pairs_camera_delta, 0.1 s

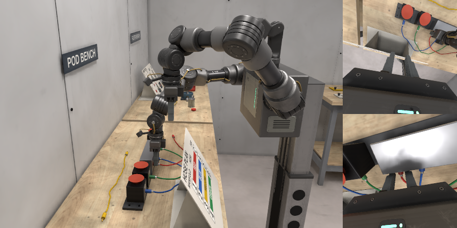R -72 230 1396, -1 97 25, 8 -25 97, 25. L -1 7 1073, 0 94 33, 1 -33 94, 28. Base. Camera 733, 0 -94 -33

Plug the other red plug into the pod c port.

R: position x=+4 y=-21 z=-7 rotation rx=+0.0 ry=-0.1 rz=+0.0 | L: position x=+0 y=+0 z=+0
